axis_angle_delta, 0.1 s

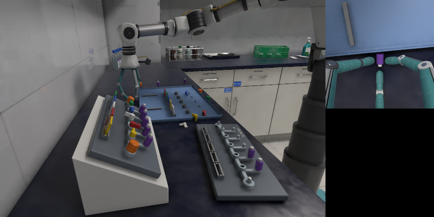R 547 -574 15, 0 0 -100, 90 44 0, 25, tips 0 -19 199, 16 10 199, -17 9 199. Base. Camera 947 233 326, -53 -75 -38, -81 58 -2

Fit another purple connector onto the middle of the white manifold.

position: 0.0 0.0 -0.3; rotation: -0.46 -0.89 0.07 0.2; gripper: 2.6; thumb: 0.0 0.0 0.0; index: 0.0 0.0 0.0; middle: 0.0 0.0 0.0
base: 0.0 0.0 0.0
